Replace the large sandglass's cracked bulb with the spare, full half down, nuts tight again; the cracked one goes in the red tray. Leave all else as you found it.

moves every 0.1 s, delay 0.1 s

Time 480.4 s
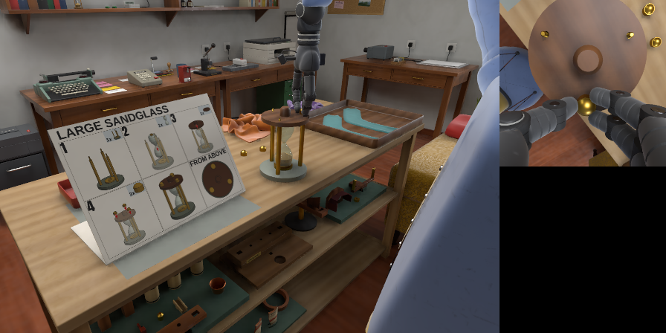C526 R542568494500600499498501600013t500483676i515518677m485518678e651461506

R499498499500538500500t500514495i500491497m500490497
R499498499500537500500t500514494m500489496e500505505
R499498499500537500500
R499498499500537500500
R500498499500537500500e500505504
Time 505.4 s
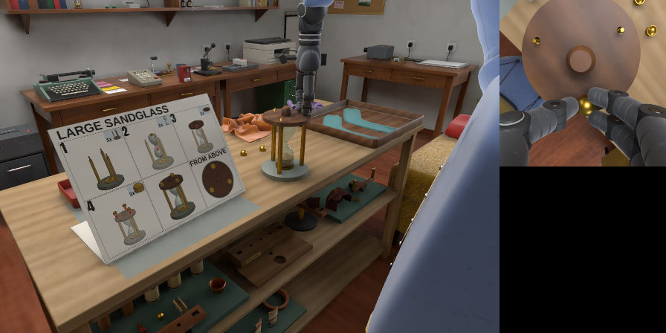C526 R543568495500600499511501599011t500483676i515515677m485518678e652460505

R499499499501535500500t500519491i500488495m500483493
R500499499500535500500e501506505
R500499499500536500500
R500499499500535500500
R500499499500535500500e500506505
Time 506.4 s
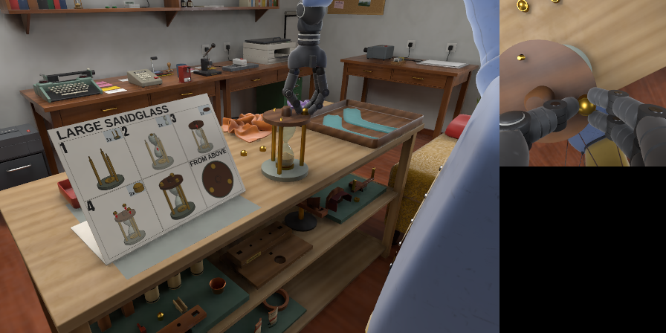C526 R543568496499600499599501514010t500484676i515515677m485518677e651464509

R501499498500535499500e500506504
R501499498500535500500
R501498498500535500500
R501499498500536500500e501505505
R500499498500536500500
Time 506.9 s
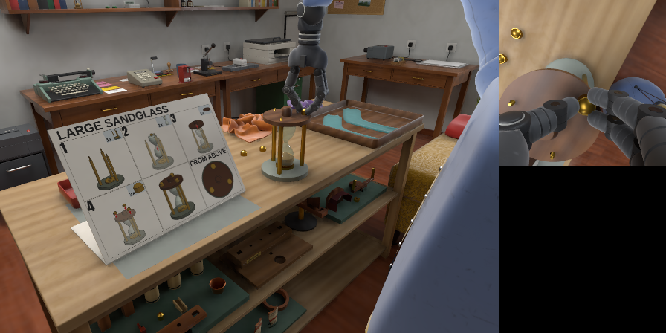C526 R543568496499600500587500450009t500484675i515515677m485517677e651467511

R501499498500535500500e501496497
R501500499500535500500e502491492
R501500498500535500500m500482492
R501500498500535500500e502504502
R501500498499535500500
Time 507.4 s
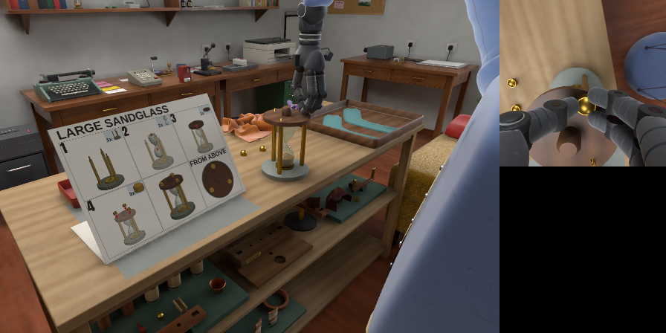C526 R544568496499600501538501408009t500484675i515515677m485517677e652465509

R501499498500535500500
R501499498500536500500e501506505
R501500497500535500500
R500500498500531500500
R500499498499525500500e501504503
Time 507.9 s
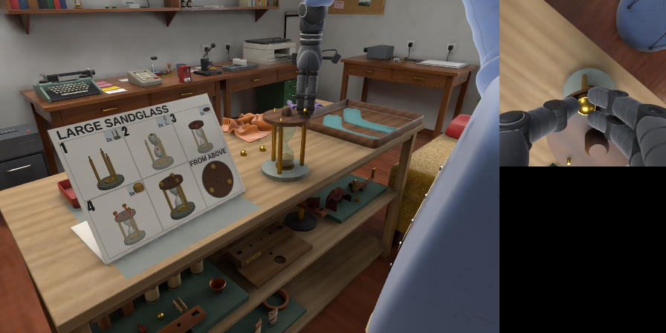C526 R544568496500600501473501404009t500484675i515515677m485516677e652467511

R500499498499516500500
R499500498500507500500
Rt500517493i500490496m500484493
R499499498500500500500t500519491i500488495m500482492
hold
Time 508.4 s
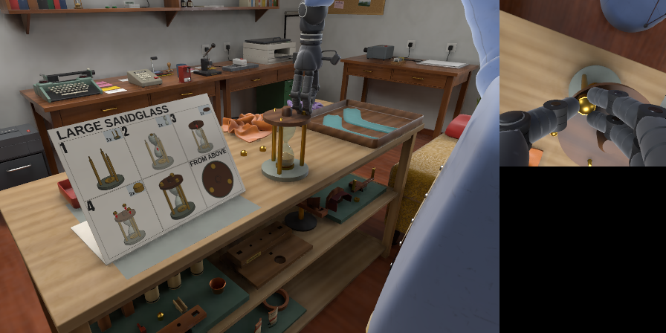C526 R545568496500600500449500414009t500485675i515515677m485516677e652467511

Rt500510496i500494498m500491497
Rt500499500i500501500m500501500
Rt500498500i500502500m500502500
Rt500498500i500503500m500503500
R500500499t500497500i500504500m500504500
hold
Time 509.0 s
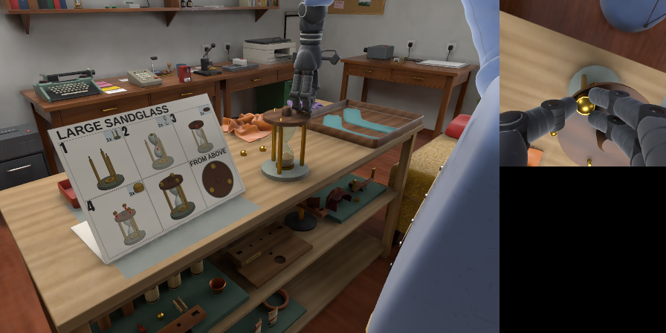C526 R544568496500600500449500414013t500482676i515516677m485518677e652467511

Ri500503500m500501500
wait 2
Rt500498500i500501500m500501500
R500496499t500497501i500502501m500502501
R500493499
R499492498500494500500t500498501i500502501
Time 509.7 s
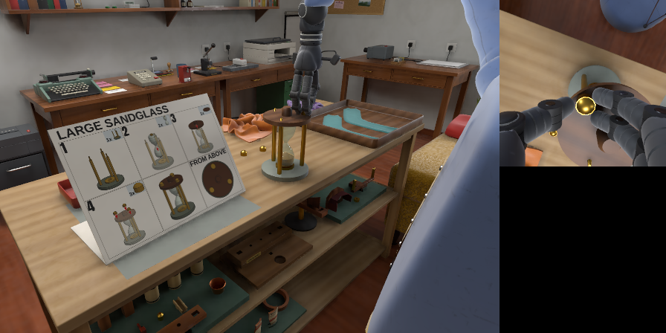C526 R544568496500600500449500414021t500478676i515521677m485521677e652467511

R499492498500484500500
R499494499500471500500t500499500m500501500e501496497
R499496500500460500500
R498498499500454500500e500496496
R498499498500452500500
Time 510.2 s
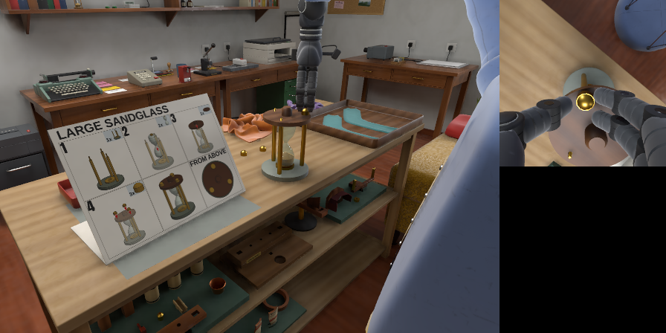C526 R544565496500600500487500401024t500476677i515522678m485523678e652465509

R498498497501451500500e500495496
R499498498501452501500
R499499498500452500500e501496496
R499499498500451500500
R499498497500451500500e501495495
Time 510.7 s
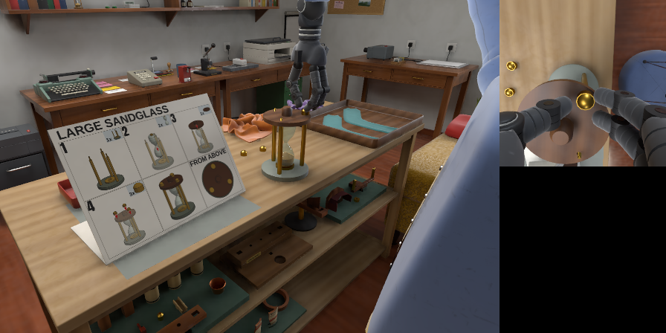C526 R543565496500600500570500428025t500476677i515523678m485523678e652462507

R500499497500452500500
R500499497500452500500e501495496
R500499497500451500500
R500498496500452501500e502494495
R500498496500452501500
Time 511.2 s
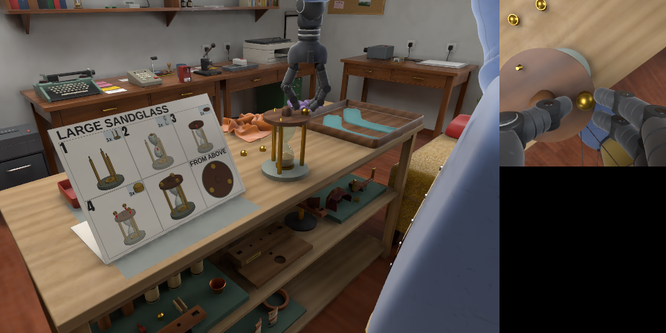C526 R543565495500600500599500511025t500476677i515523678m485523678e651459504

R501498497500451500500
R502499498500452500500e502496495
R501499498500452500500
R501498497500451500500e502495493
R501499498500452500500
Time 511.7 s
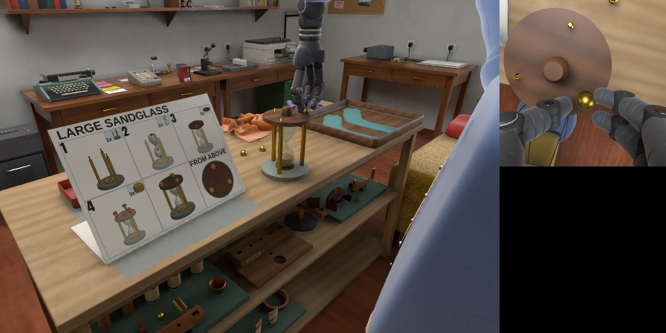C526 R543565494500600499553500585025t500476677i515523678m485523678e652455500

R502498499500452501500e504496495
R502498499500458501500e504503503
R501498499500467500500e502515516
R500502499500480500500e500521521
R500504499e499517517
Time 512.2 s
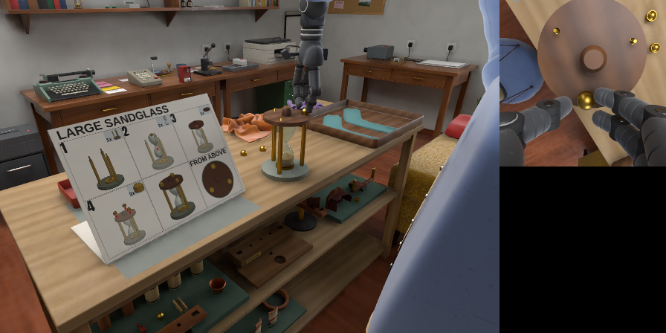C526 R544565494500600500476500597025t500476677i515523678m485523678e653456500

R500505498
R500504498
R500503498
R500503498
hold
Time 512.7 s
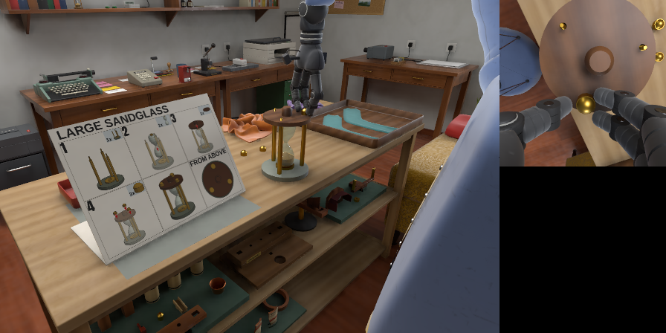C526 R544567494500600499470500595025t500476677i515523678m485523678e653460505

hold
hold
Rt500505500i500495500m500496500
hold
Rt500505500i500495500m500496500
Rt500505500i500495500m500495500
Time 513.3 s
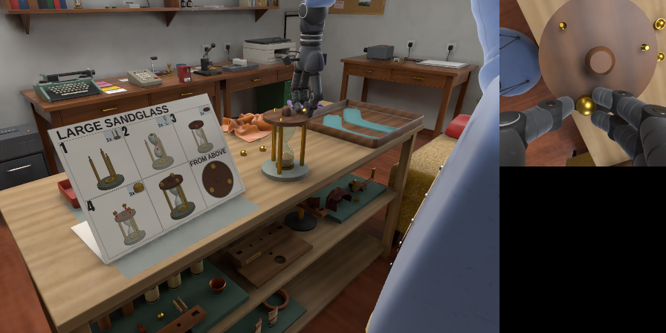C526 R544568494500600499470501595019t500479677i515520678m485521678e653460505

Rt500505500i500499500m500499500
Rt500502499i500498499m500499499
Rt500513494i500489496m500490496
Rt500522489i500481492m500481493
Rt500529484i500476489m500476490
hold
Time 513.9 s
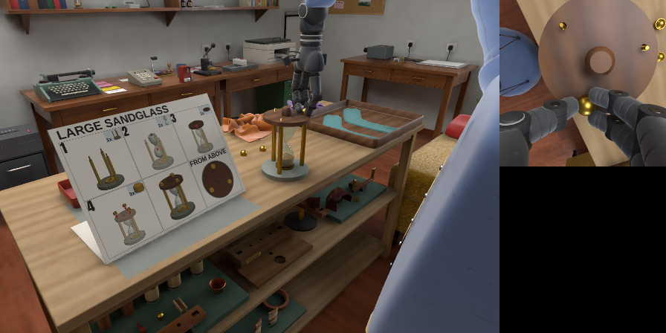C526 R544568494500600499470501595009t500485675i515516677m485517677e653460505

Rt500529485i500476490m500477490
Ri500476489
hold
R500498499501502500500
R499498499501508500500
R499498499500514500500
R499498499500517500500
R499499499500518500500
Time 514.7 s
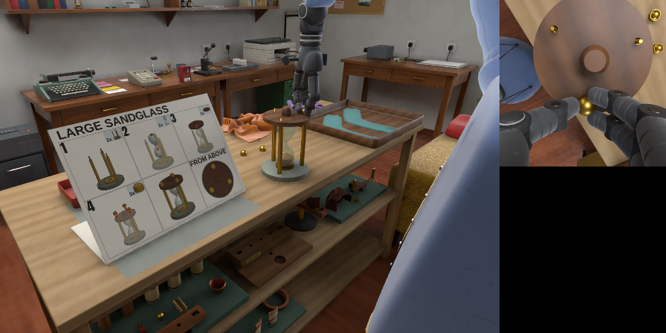C526 R544568494500600500484501599009t500485675i515515677m485517677e652461506

R499498499500518500500
R499498499500518500500
R499498499501518500500
R499498499501517500500
R499498499500517500500e500502501
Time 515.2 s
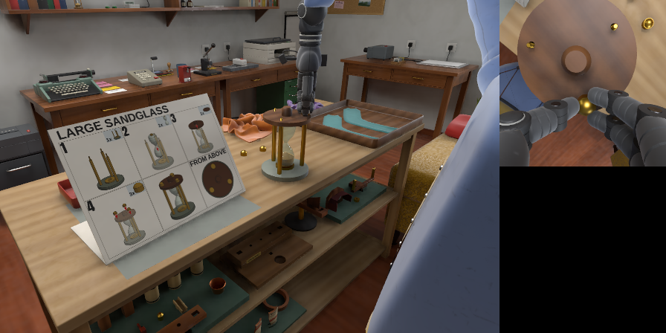C526 R543568494500600500517500599009t500485675i515515677m485517677e652463507

R499498499500518500500
R499498499500518500500
R500498499500517500500
R500498499501517500500
R500498499501517500500e500502501
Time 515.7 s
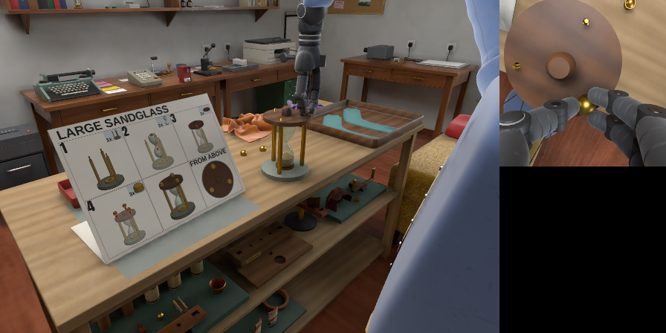C526 R543568494500600499548501588009t500485675i515515677m485517677e651464508

R500498499500517500500
R500498499500518500500
R500498499500518500500
R500498499500517500500t500527485i500477489e500501502
R500498499501517500500
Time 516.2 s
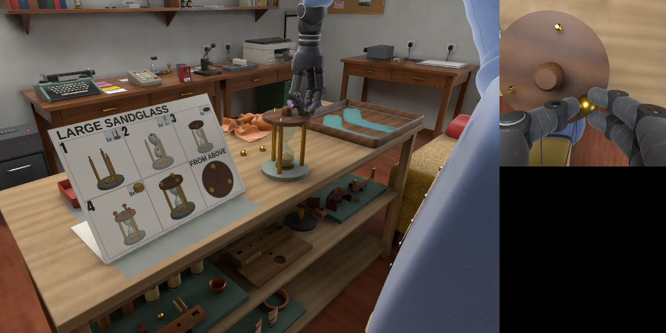C526 R543568495500600499574501568009t500485675i515515677m485517677e651465509

R500498499501515500500
R500498499500509500500
hold
hold
R500498498500506499500
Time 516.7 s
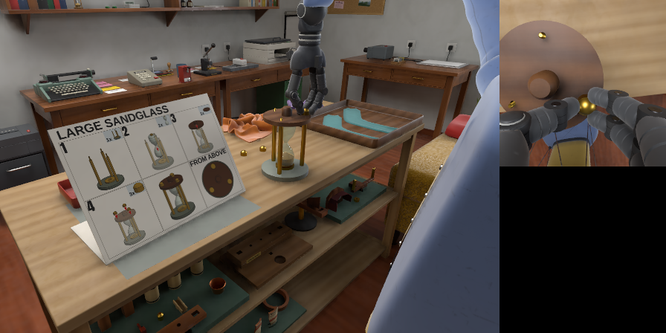C526 R543568495499600499584501554009t500485675i515515677m485517677e651465510

R500498499500513499500
R500498499501515500500
R500498499501515500500
R500499499500515499500t500525487i500476489m500476489e500502501
R500502499500515499500t500521490i500480491m500480491
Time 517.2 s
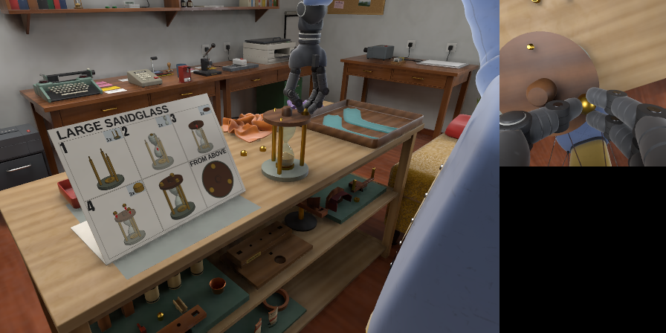C526 R543567495499600500595501533004t500488673i515513677m485515677e651466510

R500502498500509500500t500517492i500483492m500482492
R500502498500503500500t500514495i500486494m500485494
Rt500510496i500489495m500488495
Rt500507498i500492497m500491496
R501502498500501500500t500503500i500495498m500493498
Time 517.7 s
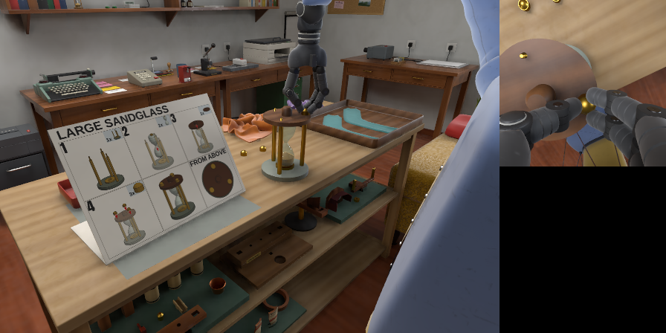C526 R543567495500600500598500522005t500488674i515513677m485516677e651466510

R500502498500506500500t500499501i500497499m500496499
R500502499500512500500t500498501i500499500m500498500
R500503499500515500500m500498499
R500503499500515500500e501503503
R500503499500515500500
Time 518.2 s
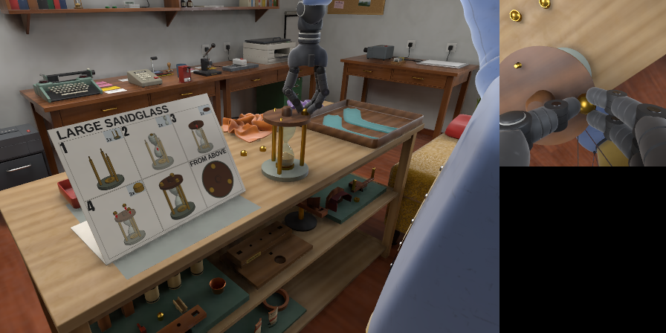C526 R543567496500600500600500504007t500486675i515514677m485516677e651467511

R500503499500515500500
R500503499500510500500
hold
hold
R499502499500506500500
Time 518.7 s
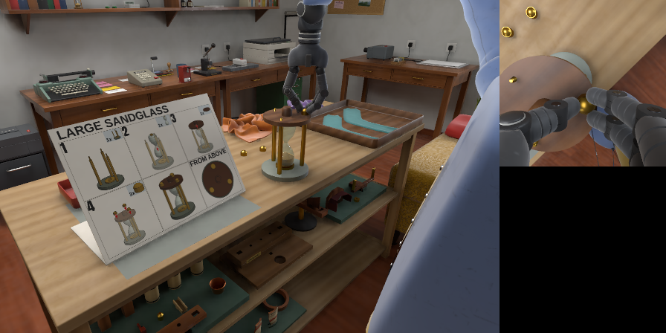C526 R543567496499600500599501487007t500485675i515513677m485516677e651467511

R499502499500512500500e500502501
R500503499500515500500e501496496
R500502499500515500500e502491492
R500502499500516500500
R500503498500515500500
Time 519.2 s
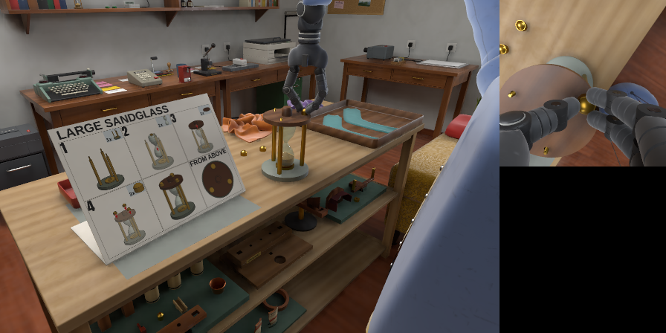C526 R543567496500600500593500464008t500485675i515514677m485517677e651464509

R500503498500509500500t500501500m500497499
R500502498
hold
hold
R500502498500506500500e501502501
R500502498500513500500
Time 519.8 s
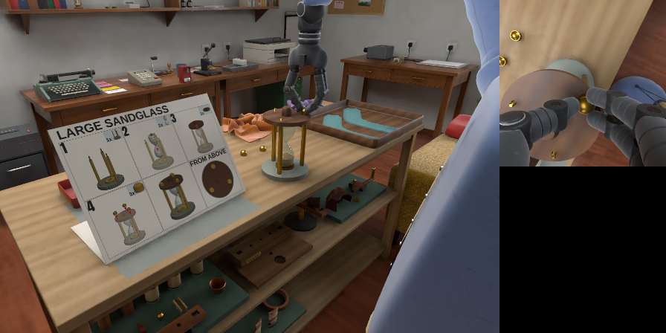C526 R543567496500600500589500454007t500485675i515513677m485516677e651465509

R500502499500515500500
R500502499499515500500
R500502499500516500500
R500502498500515500500e501503503
R500502498500509500500
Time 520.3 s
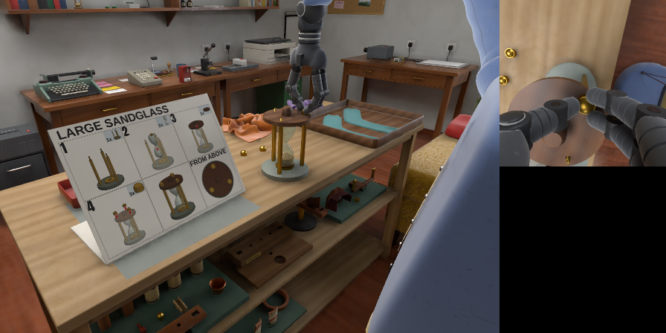C526 R543567496500600500573500432007t500485675i515513677m485516677e651466510

hold
hold
R499502498500506500500
R499502498500513500500
R500502498500515500500
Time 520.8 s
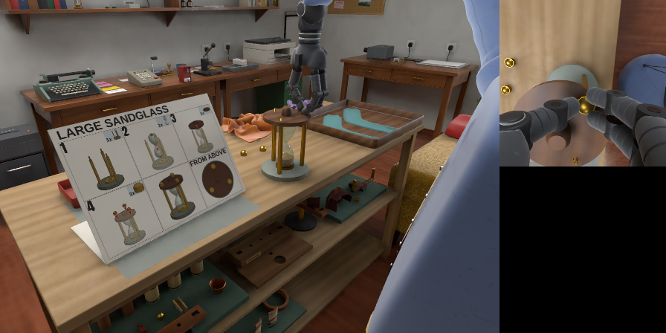C526 R543567496500600500565500424007t500485675i515513677m485516677e651465510

R500502498500515500500
R500502499500516500500e501504503
R500502499500515500500
R500502498500509500500
hold
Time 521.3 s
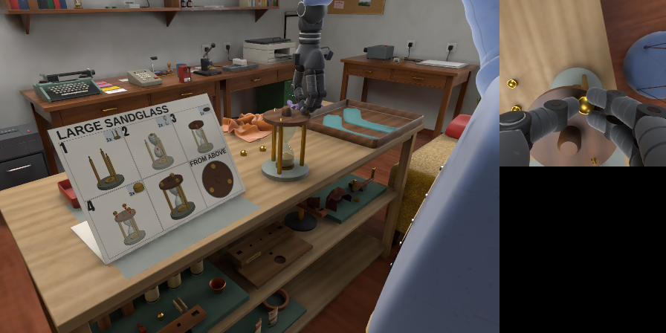C526 R544567496500600500541500409007t500485675i515513677m485516677e651466510

hold
R500502498500506500500
R500502498500513500500
R500502499500515500500
R500502499500515500500e501504503
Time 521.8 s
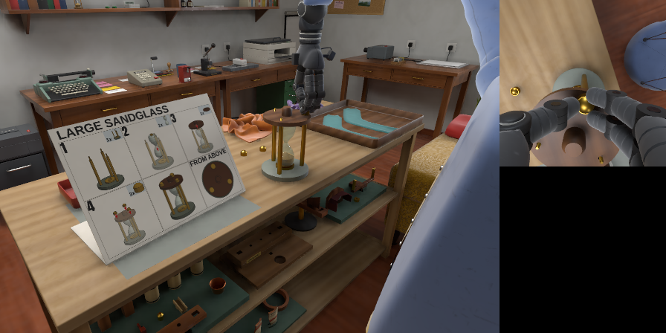C526 R544567496500600500529500404007t500485676i515513677m485516677e652467511

R500502498500516500500
R500502498500515500500
R499502499500509500500
hold
hold
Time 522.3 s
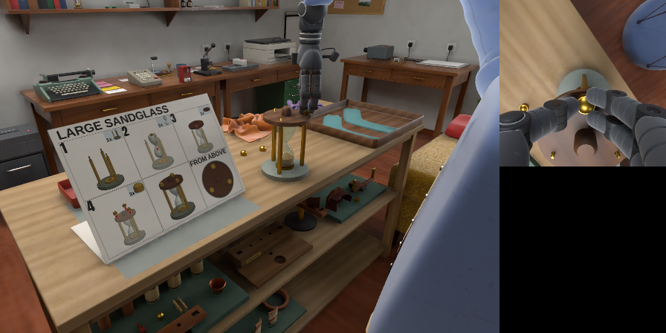C526 R544567496500600500505500400008t500485676i515513677m485516677e652468512

R499501498500506500500e502494495
R499500498500513500500e503488490
R500500498500515500500
R500500499500515500500e503501500
R500501499500516500500
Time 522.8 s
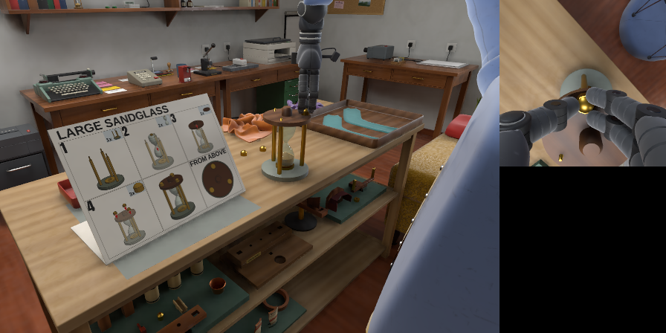C526 R544567496500600500489500401008t500484676i515513677m485515677e652464509

R500501499500515500500
R500501499500509501500
hold
R500501499501500500500
hold
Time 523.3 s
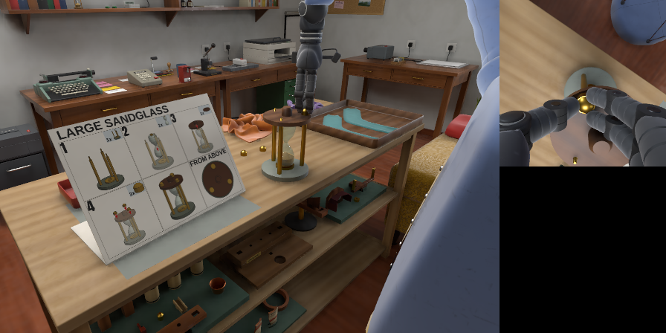C526 R544567496499600500470500405008t500485676i515513677m485515676e653465509

R499501499500501500500
R500501499500506500500
R500501499500512500500e501502502
R500501499500515500500
R500501499501516500500
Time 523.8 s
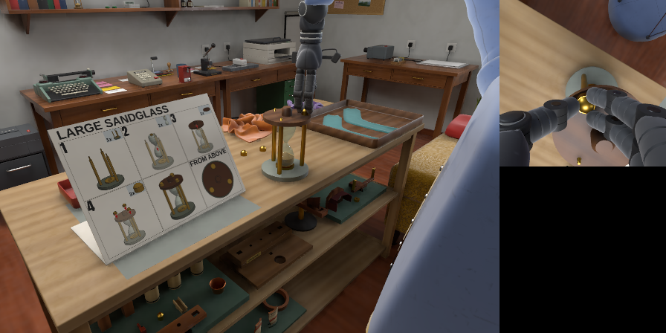C526 R544567496500600500462500408008t500485676i515513677m485515676e653465509

R500501499501516500500
R500501499500514500500
R500501499500509500500
hold
hold
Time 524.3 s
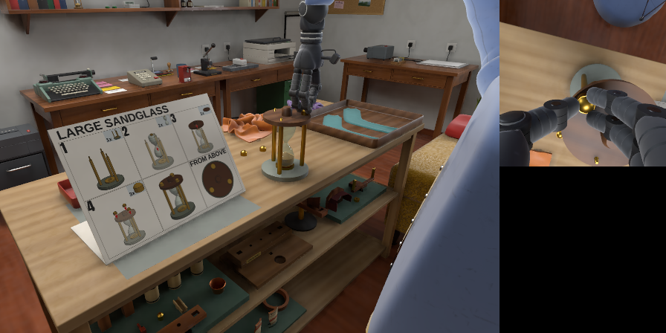C526 R545567496500600500440500420008t500485676i515514677m485515676e653466510

R500501499500506500500e501501500
R500501499500513500500
R500501498501515500500
R500501498501515500500
R500501498500516500500
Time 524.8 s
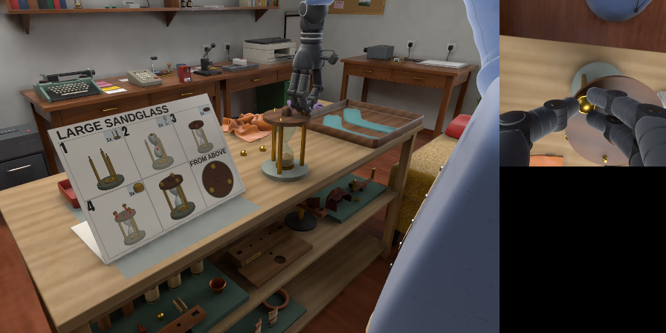C526 R545567496500600500428500431007t500485676i515514677m485515676e653466510

R500501498500515500500
R500501499500509500500t500503499m500499500
hold
R500501499
hold
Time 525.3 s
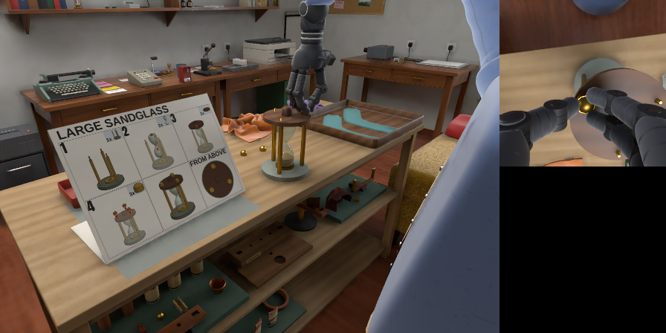C526 R545567495500600500416500446007t500485676i515513677m485516677e653468511

R500501499500501500500
R500501498500506500500e501500500
R500501498500512500500
R500501498500515500500
R500501498500516500500
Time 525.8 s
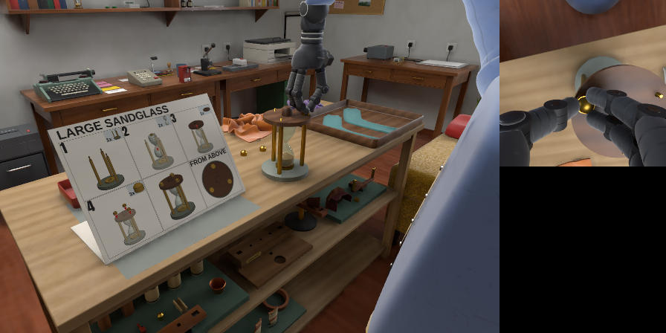C526 R545567495500600500410500457007t500485676i515513677m485516677e653467511

R500501498500516499500e500495496
R500501498500514499500e501488490
R500501498501509500500
hold
hold
